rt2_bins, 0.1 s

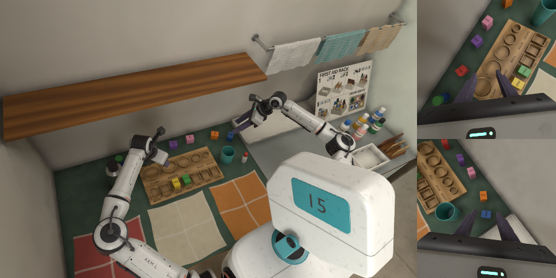R 637 -241 874, 35 36 -87, 71 -71 0, 57. L 611 162 850, 23 -32 -92, -81 -59 1, 56. Base. Camera 39 354 1792, 50 -37 -79, -47 -88 12

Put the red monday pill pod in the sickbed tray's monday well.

0 128 128 128 128 128 128 141 136 130 128 125 125 142 143 128 128 128
